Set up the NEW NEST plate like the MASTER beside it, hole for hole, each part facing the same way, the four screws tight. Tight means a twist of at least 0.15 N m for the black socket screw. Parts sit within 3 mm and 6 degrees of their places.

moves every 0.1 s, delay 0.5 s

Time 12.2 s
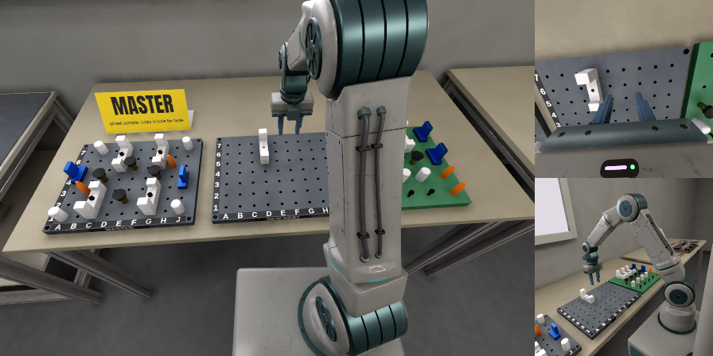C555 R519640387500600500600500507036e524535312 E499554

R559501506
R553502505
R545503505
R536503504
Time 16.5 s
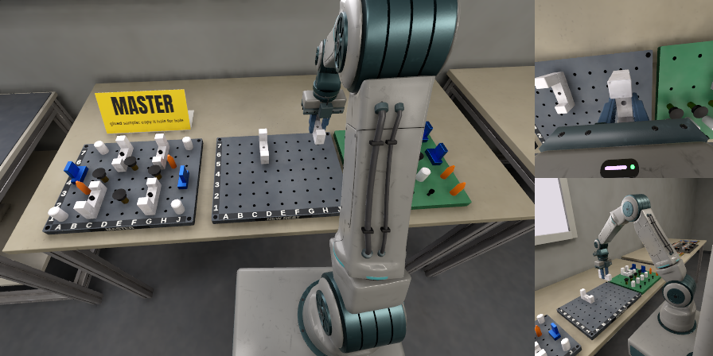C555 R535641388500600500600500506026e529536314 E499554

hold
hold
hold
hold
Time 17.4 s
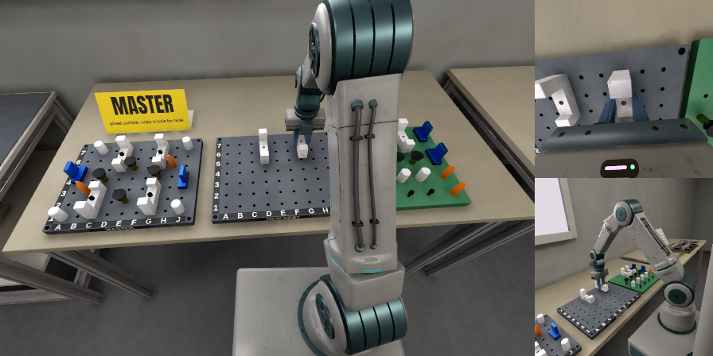C555 R526654387500600500600500506026e524540319 E499554

R500504500
R500505500
R500506500
R500506500
R500506500
R500505500
R500505500
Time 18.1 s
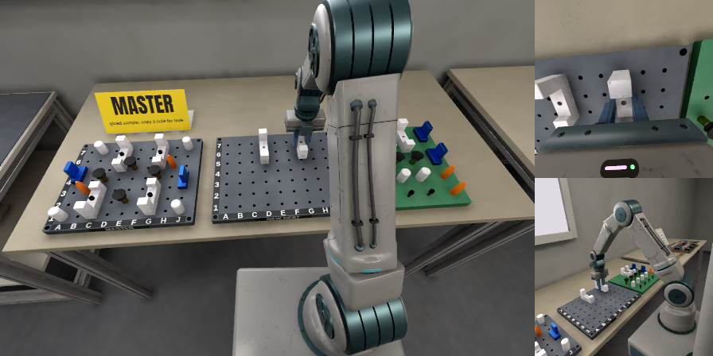C555 R526656387500600500600500507026e524540319 E499554

hold
hold
R500500500
hold
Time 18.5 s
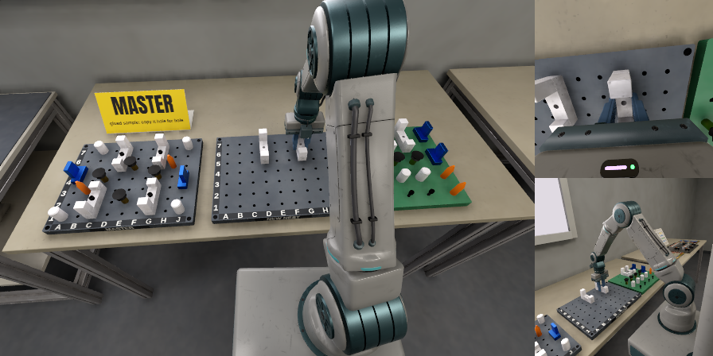C555 R526658387500600500600500507026e524541321 E499554

hold
hold
R500500500500500500514
R500500500500500500509
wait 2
R500498500
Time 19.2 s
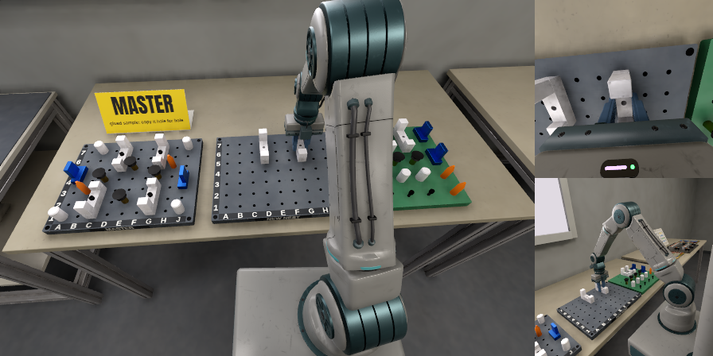C555 R526659387500600500600500507026e524542321 E499554

R500490500
R502480500
R508468500
R517462502500500500505
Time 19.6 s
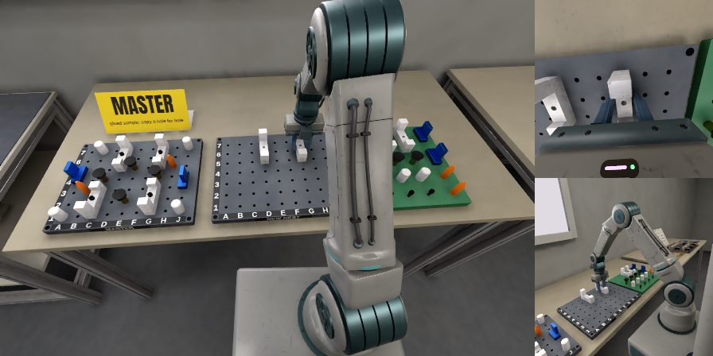C555 R526659387500600500600500507035e524542321 E499554

R534466504
R551476506500500500497
R561487507
R563494507
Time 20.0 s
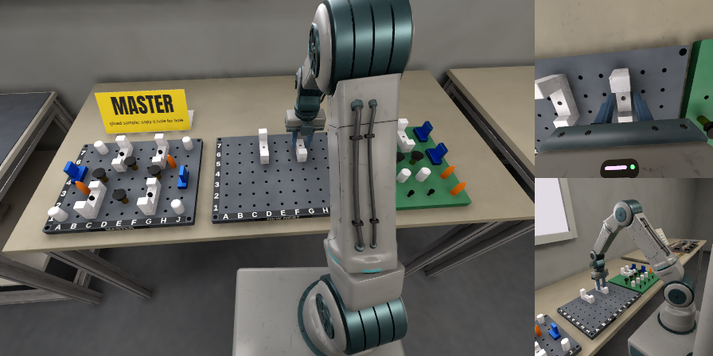C555 R527654387500600500600500507035e525540319 E499554

R562498507
R562499508
R562501508
R560501507
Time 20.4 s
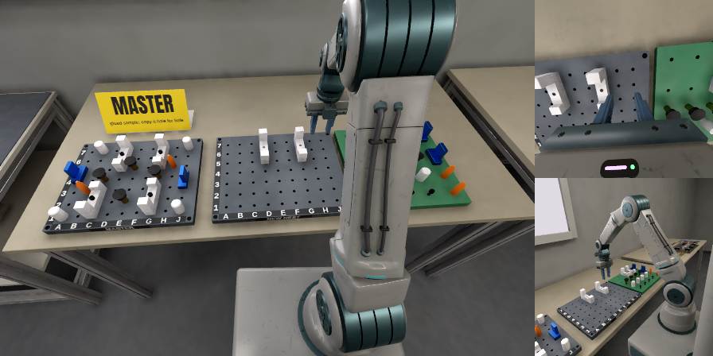C555 R543641389500600500600500507037e531536314 E499554

R554501506
R546502505
R537504504
R529505503
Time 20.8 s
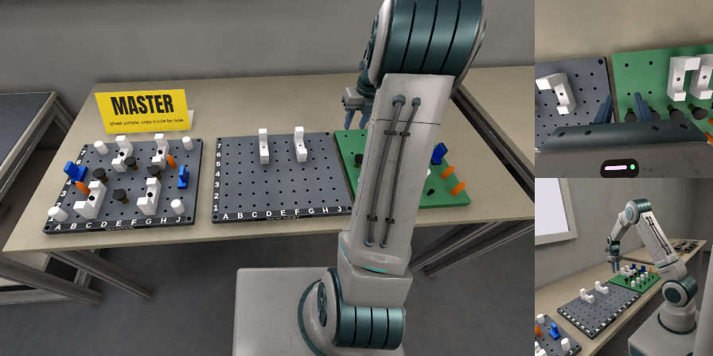C555 R570640392499600500600501507037e541539319 E499554

R519505503
R511505502
R504503501
hold
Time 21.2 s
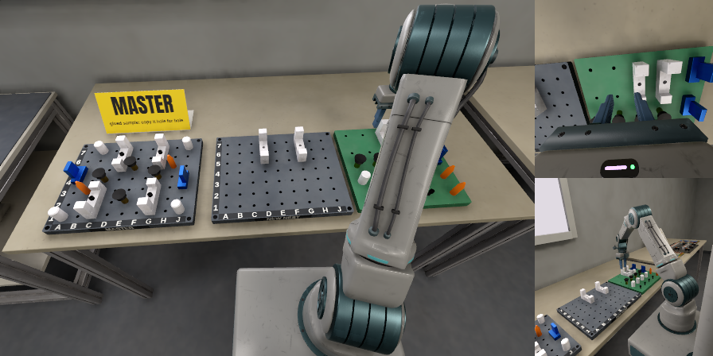C555 R591641395499600500600501507037e552545324 E499554

hold
R500500500
hold
hold
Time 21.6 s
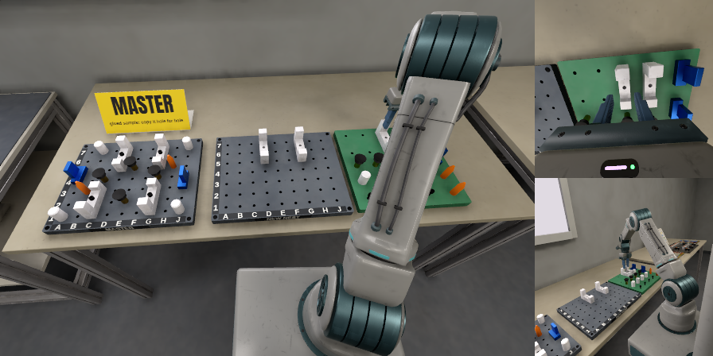C555 R599643395499600500600501507037e557548327 E499554

R500505500
R500512500
R500521500
R500527500
R500528500
R500526500
R500518500
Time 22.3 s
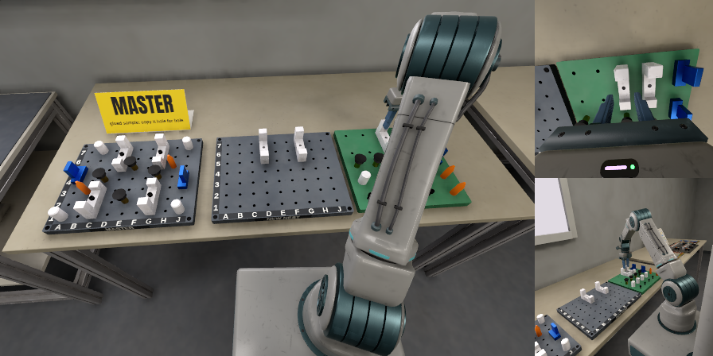C555 R599644396500600500600500507037e557549328 E499554

R500511500
R500504500
R500501500500501499463
hold
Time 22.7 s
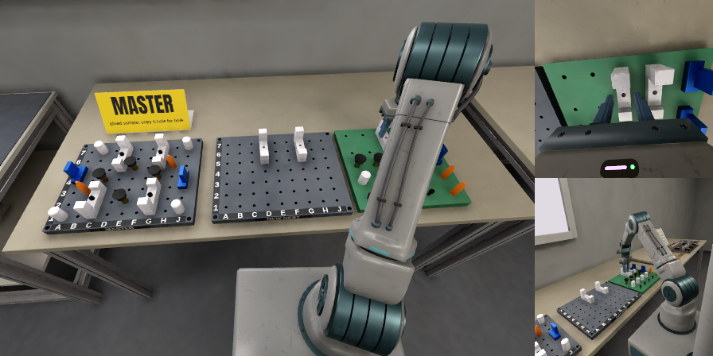C555 R599654396499600500600501507037e558552330 E499554

R499500500500500500500
hold
R500498500
R500488500
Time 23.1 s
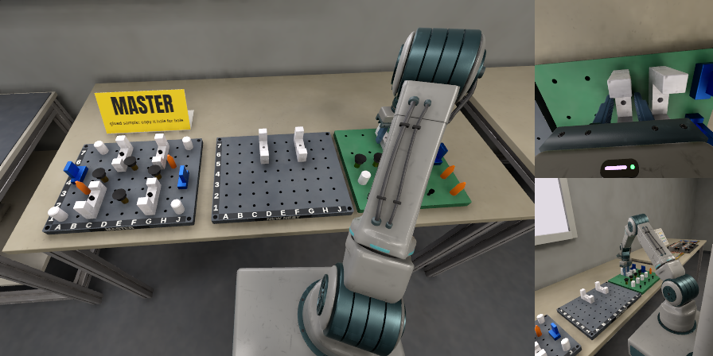C555 R599659396499600500600501507037e559554332 E499554

R499476499e493490493
R493462496500498500500
R483456492500494500500
R466462484500482500500
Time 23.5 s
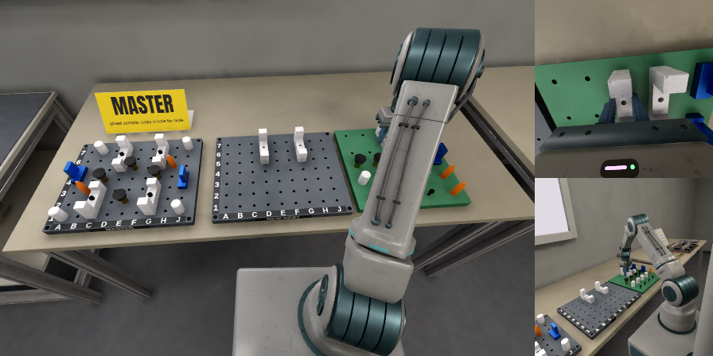C555 R599659396500600500600500507026e559554332 E499554

R451474477500470500500
R443487474500461500500
R444494473500456500500
R447498475499454500500
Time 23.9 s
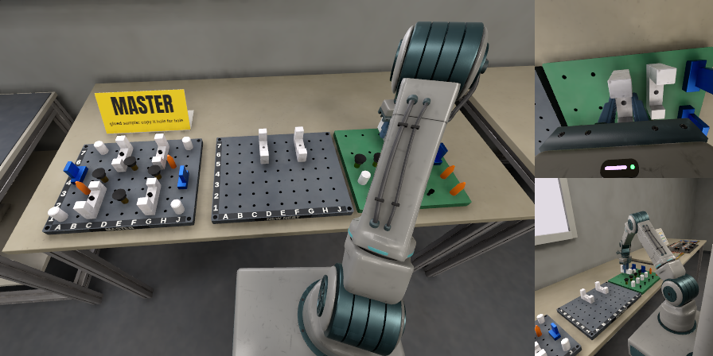C555 R597648394500600500600500509026e555547326 E499554

R450499477499455500500
R453500478500455500500
R455500478500455500500
R456500479500454500500
